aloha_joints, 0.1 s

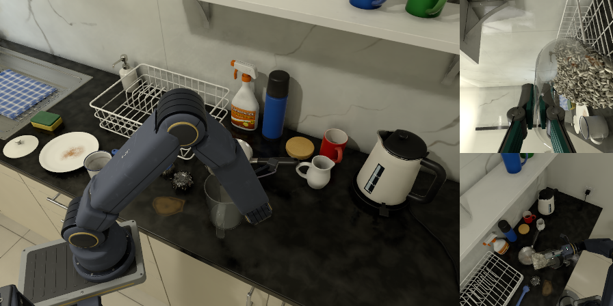R joints 13 35 2 124 76 93 -69, 434 161 1103, -5 100 -3, 0 -3 -100, 5. Camera 257 -434 1700, 23 66 -72, 95 -32 1
[0.221, 0.615, 0.029, 2.160, 1.325, 1.615, -1.211, 0.06]

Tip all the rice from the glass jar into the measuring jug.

[0.261, 0.689, 0.046, 2.144, 1.323, 1.695, -1.266, 0.00]
